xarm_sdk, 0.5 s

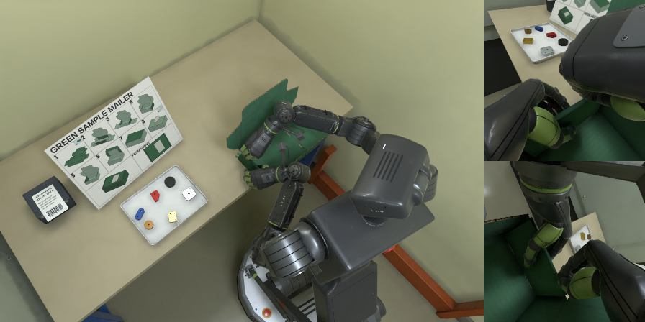R 445 65 97, 29 22 -93, -58 82 2, 0, tips 14 45 123, 18 52 126, 5 49 125, -12 51 122, -28 88 110. L 404 67 44, 60 -11 -80, -6 -99 9, 27, tips 15 -26 124, 21 -67 125, 4 -67 126, -12 -68 121, -28 -70 109. Base. Camera -31 475 1280, 35 -28 -89, -48 -87 8
right.set_servo_cartesian([444.8, 65.2, 97.1, 178.8, 21.3, -145.3])
right.set_gripper_position(0)
right.move_thumb(14.0, 44.8, 122.5)
right.move_index(18.5, 51.9, 125.6)
right.move_middle(4.8, 48.9, 124.7)
right.move_ring(-12.3, 50.7, 121.6)
right.move_little(-27.7, 87.9, 109.6)
left.set_servo_cartesian([403.9, 66.5, 44.1, 173.3, -36.8, 0.3])
left.set_gripper_position(235)
left.move_thumb(14.9, -25.7, 124.4)
left.move_index(20.9, -67.2, 125.1)
left.move_middle(4.4, -67.3, 125.6)
left.move_ring(-12.3, -67.7, 121.4)
left.move_little(-27.5, -69.7, 109.0)
base.move(0.0, 0.0, 0.0)

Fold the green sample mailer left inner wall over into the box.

right.set_servo_cartesian([444.7, 59.4, 76.8, 180.2, 19.8, -144.9])
right.move_thumb(18.8, 68.5, 110.3)
right.move_index(19.7, 34.9, 118.5)
right.move_middle(5.0, 42.1, 121.2)
right.move_ring(-12.5, 51.8, 121.8)
right.move_little(-27.0, 89.0, 109.6)
left.set_servo_cartesian([404.9, 64.6, 42.5, 174.0, -36.2, -0.9])
left.move_thumb(15.1, -25.5, 124.3)
left.move_index(20.9, -67.1, 125.3)
left.move_middle(4.5, -67.5, 125.7)
left.move_ring(-12.2, -67.0, 121.4)
left.move_little(-27.5, -70.0, 109.0)
base.move(0.0, -0.1, 0.0)
